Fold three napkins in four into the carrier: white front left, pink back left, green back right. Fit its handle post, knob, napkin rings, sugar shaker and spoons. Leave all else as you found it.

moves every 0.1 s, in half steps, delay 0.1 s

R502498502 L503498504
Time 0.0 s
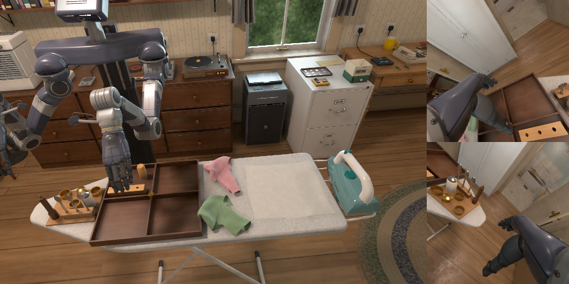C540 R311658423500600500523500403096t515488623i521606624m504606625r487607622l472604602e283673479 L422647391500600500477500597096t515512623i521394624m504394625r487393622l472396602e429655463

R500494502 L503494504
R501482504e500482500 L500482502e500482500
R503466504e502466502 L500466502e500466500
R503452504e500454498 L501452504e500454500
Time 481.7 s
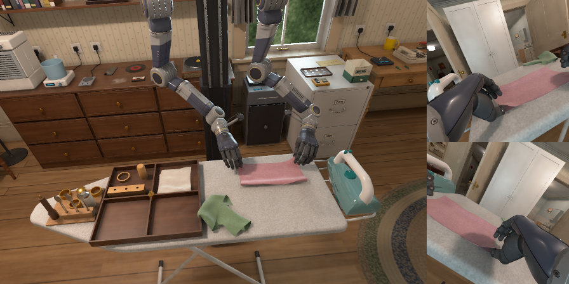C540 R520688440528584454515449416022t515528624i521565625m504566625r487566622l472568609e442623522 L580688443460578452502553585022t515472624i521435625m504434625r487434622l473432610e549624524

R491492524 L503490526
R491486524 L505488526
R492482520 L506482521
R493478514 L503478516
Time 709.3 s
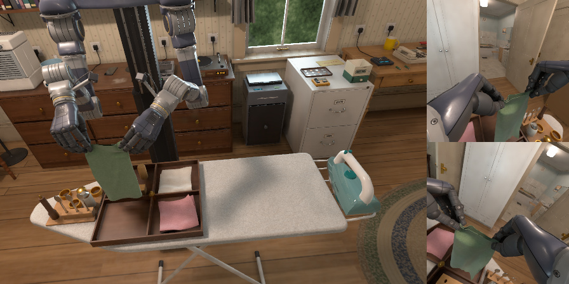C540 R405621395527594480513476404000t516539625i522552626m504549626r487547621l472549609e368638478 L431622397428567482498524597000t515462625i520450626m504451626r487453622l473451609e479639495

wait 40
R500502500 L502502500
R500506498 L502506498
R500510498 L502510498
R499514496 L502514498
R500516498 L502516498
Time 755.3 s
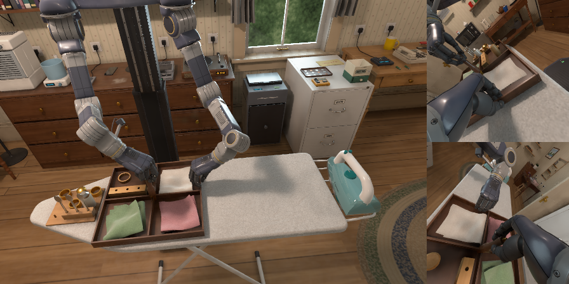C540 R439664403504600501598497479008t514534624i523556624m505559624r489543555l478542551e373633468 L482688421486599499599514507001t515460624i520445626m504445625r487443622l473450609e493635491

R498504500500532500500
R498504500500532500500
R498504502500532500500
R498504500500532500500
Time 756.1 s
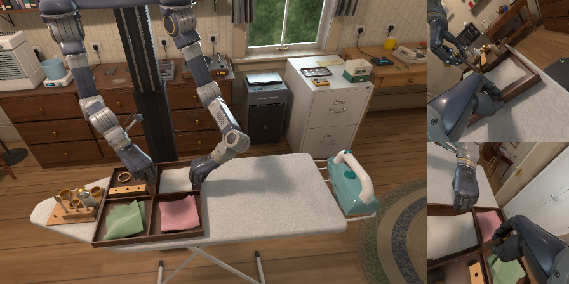C540 R439664403504600499577497437008t515534624i523556624m505559624r489543555l478542551e373637478 L482688421486599499599514508001t515460624i522445626m504444626r487444621l473450609e493635491

R498504500500532500500
R498504500500532500500
R498504500500532502500
R498504500500532502500
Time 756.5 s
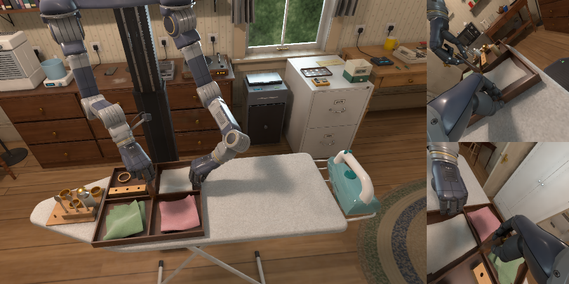C540 R439664403503600498560497420008t515534624i523556624m505559624r489543555l478542551e374638481 L482688421486599499599514508001t515460624i522445626m504444626r487444621l473450609e493635491

R498504500500532500500
R498504500500532500500
R498504500500532500500
R498504500500532500500
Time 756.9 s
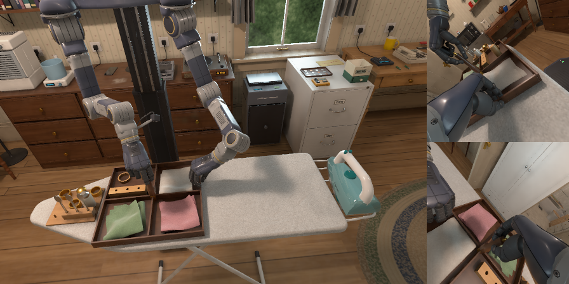C540 R439664403502600498540497408008t515534624i523556624m505559624r489543555l478542551e375638482 L482688421486599499599514508001t515460624i522445626m504444626r487444621l473450609e493635491

R498504500500532500500
R498504500500532500500
R498504500500534500500
R498504500500534500500
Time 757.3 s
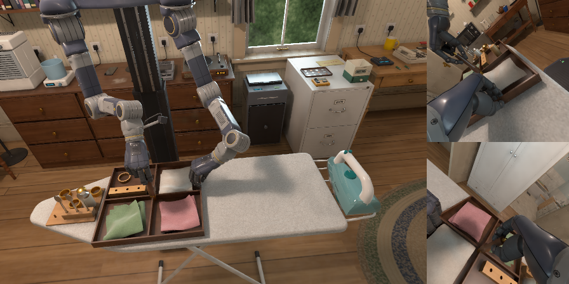C540 R439664403502600497517497401008t515534624i523556624m505559624r489543555l478542551e378637481 L482688421486599499599514508001t515460624i522445626m504444626r487444621l473450609e493635491

R498504500500532500500
R496504501500532500500
R496504501500532500500
R498504500500532502500
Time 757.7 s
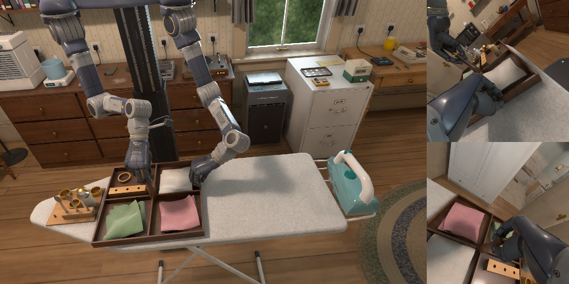C540 R439664402502600497493497400008t515534624i523556624m505559624r489543555l478542551e381636480 L482688421486599499599514508001t515460624i522445626m504444626r487444621l473450609e493635491

R498504500500532502500
R496504501500532500500
R496504501500532500500
R496504501500532500500
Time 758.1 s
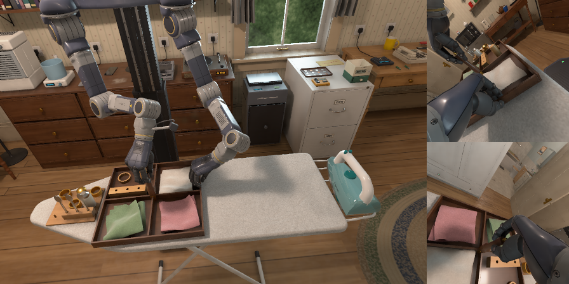C540 R439664402500600496469497405008t515534624i523556624m505559624r489543555l478542551e386634478 L482688421486599499599514508001t515460624i522445626m504444626r487444621l473450609e493635491

R496504501500532500500
R496504501500532500500
R496504501500532500500
R496504501500532500500
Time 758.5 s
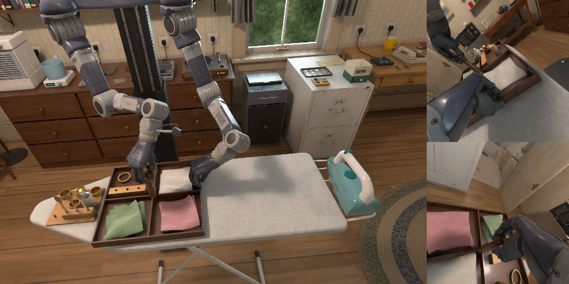C540 R439664402500600496448497415008t515534624i523556624m505559624r489543555l478542551e392631475 L482688421486599499599514508001t515460624i522445626m504444626r487444621l473450609e493635491

R496504501502532500500
R496504501502534500500
R496504501500534500500
R496504501500532500500
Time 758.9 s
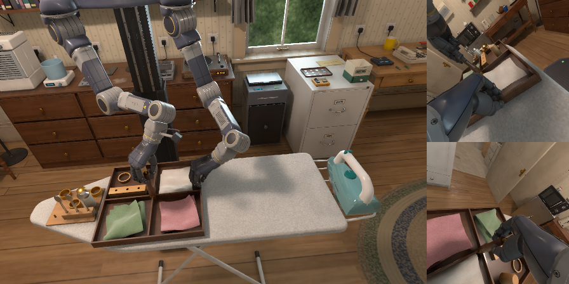C540 R439664402499600497429497430008t515534624i523556624m505559624r489543555l478542551e398627472 L482688421486599499599514508001t515460624i522445626m504444626r487444621l473450609e493635491

R496504501500532500500
R496504501500532500500
R496504501500532500500
R496504501500532500500
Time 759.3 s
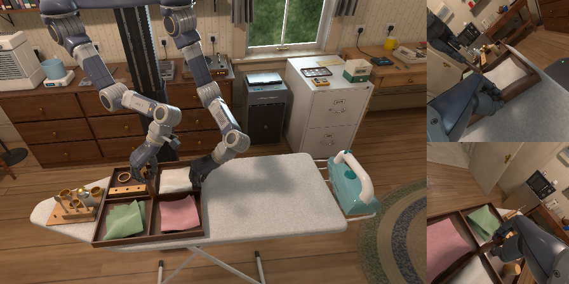C540 R439664402498600497414497449008t514534624i523556624m505559624r489543555l478542551e403621469 L482688421486599499599514508001t515460624i522445626m504444626r487444621l473450609e493635491

R496504501500532500500
R496504503500530500500
R496504501500526500500
R494504501502518500500
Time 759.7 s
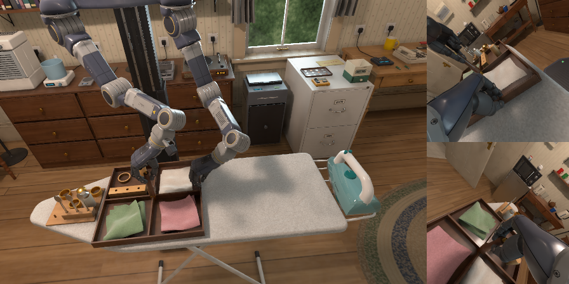C540 R439664402497600497405497469008t514534624i523556624m505559624r489543555l478542551e409614466 L482688421486599499599514507001t515460624i522445626m504444626r487444621l473450609e493635491

R495504503502510500500
R496504503500504500500t504525490i499491497m500485492
hold
hold
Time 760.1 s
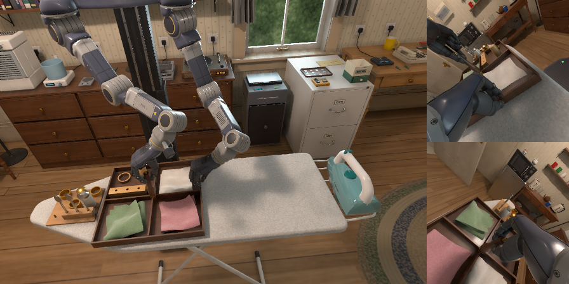C540 R439664402497600498403497475008t515534624i523556624m506559624r489543555l478542551e410611464 L482688421486599499599514508001t515460624i522445626m504444626r487444621l473450609e493635491

R496504501t501513496i499495498m499492496
Rt499500500i499500500m499500500
Rt499499500i499502500m499501500
Rt500498500i500503500m500503500
Rt500497500i500504500m500503500
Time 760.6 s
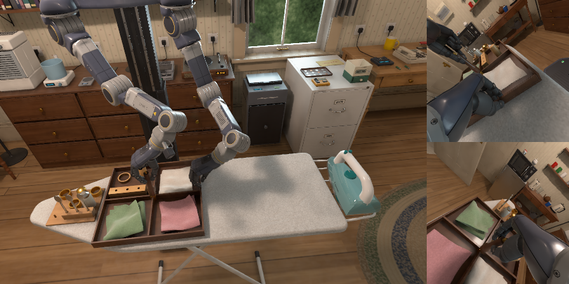C540 R439665402497600498403497475012t515532624i523558625m506561625r489543555l478542551e410611464 L482688421486599499599514507001t515460624i522445626m504444626r487444621l473450609e493635491

Rt500493500i500509500m500508500r500499502l500499501
Rt500488500i500513501m500511501r501496504l501498505
Rt500491500r500499505l500499504
Ri501507500r500499503l501498504
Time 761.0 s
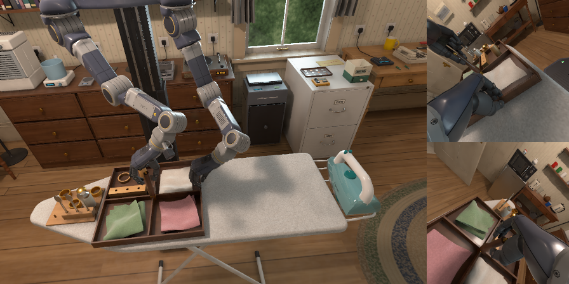C540 R439665402497600498403497475031t515523624i523568625m506570625r490541558l478540553e410611464 L482688421486599499599514508001t515460624i522445626m504444626r487444621l473450609e493635491

Rr500500506l501499504
Rl501499504
Rl500501503
Rr500500502l500500502
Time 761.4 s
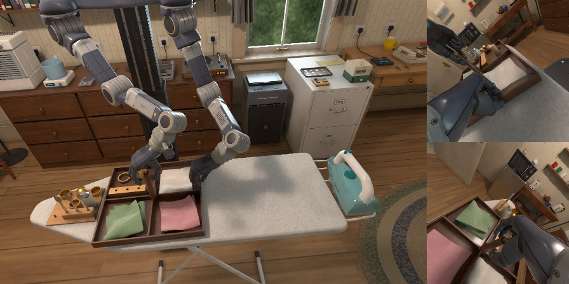C540 R439665402497600498403497475038t514520624i524573625m506573625r490540564l479539558e410611464 L482688421486599499599514508001t515460624i522445626m504444626r487444621l473450609e493635491

hold
R496498503502500498500
R497500505503500495500
R497500505503492495500
R497498505502476498500
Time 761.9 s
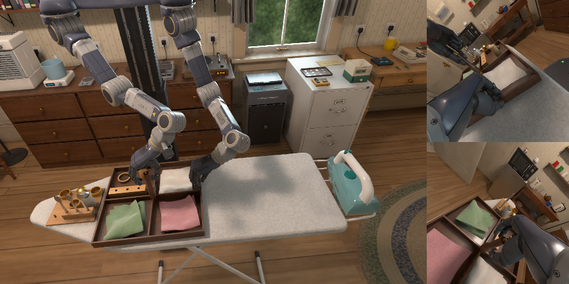C540 R439665402499600499403499475038t514520624i524573625m506573625r490540566l478539560e410612464 L482688421486599499599514507001t515460624i522445626m504444626r487444621l473450609e493635491

R496498503500458500500
R496498503500442500500
R496498503500428498500
R496500503500418498500
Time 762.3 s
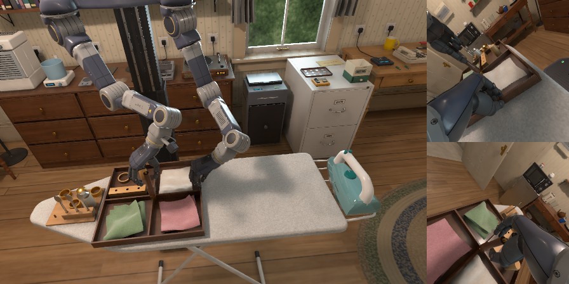C540 R439665402500600500415500448038t514520624i524573625m506573625r490540566l478539560e403621469 L482688421486599499599514507001t515460624i522445626m504444626r487444621l473450609e493635491

R498500502498412500500
R498500502498410500500
R498498502500410500500
R496498503500410500500 Lt503479492m500506497r500501500
